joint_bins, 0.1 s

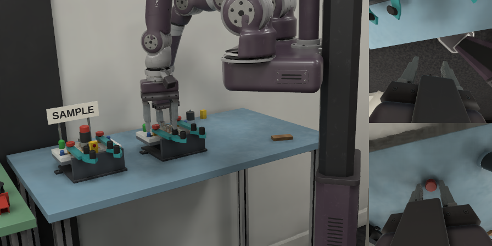R joints 17 82 -1 77 -1 22 23, 497 -327 23, 0 -1 -100, -65 -76 0, 44. L joints -2 2 62 108 1 8 -59, 300 181 180, 1 0 -100, -87 -50 -1, 60. Torso joints 905. Base. Camera -185 1296 527, 34 -90 -27, -94 -34 -5

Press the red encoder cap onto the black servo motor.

128 129 128 127 128 128 128 118 128 128 128 128 128 128 128 162 128 128 128 128
